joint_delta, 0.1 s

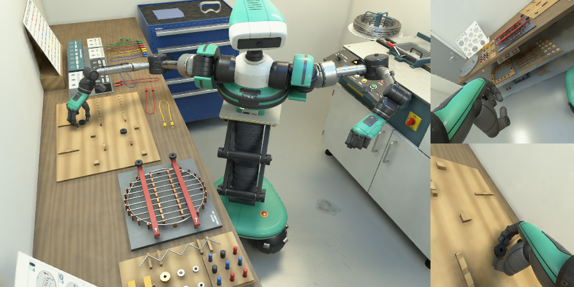R joints 128 123 -105 84 82 -61 -13, 282 -739 23, 1 0 -100, 89 -45 1, 40, tips 15 20 124, 23 74 126, 7 74 126, -10 40 66, -21 39 60. L joints 75 112 -54 112 129 -71 -46, 370 421 164, 1 0 -100, -68 73 -1, 5, tips 18 -32 106, 18 -61 108, 6 -44 74, -10 -41 66, -22 -39 59. Torso joints 215. Base. Camera 1446 130 965, -76 -16 -63, -22 98 1

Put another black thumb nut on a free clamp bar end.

R500501500500500501500499t501501500i500498500m500498500r500500500l500500500 L500500500500500500500501t500501500i500501500m500500500r500500500l500500499 B500500500
